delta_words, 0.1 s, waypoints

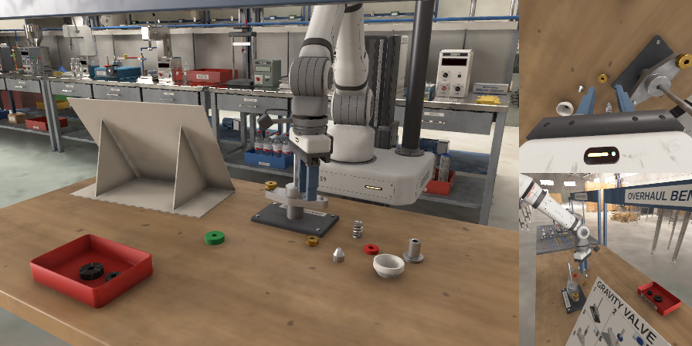R 93 301 796, 0 100 1, -23 -1 97, 37. Base. Camera 420, 0 31 95, 100 1 0

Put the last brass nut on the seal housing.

R right 7 down 48 near 8 cw 11 B500500500
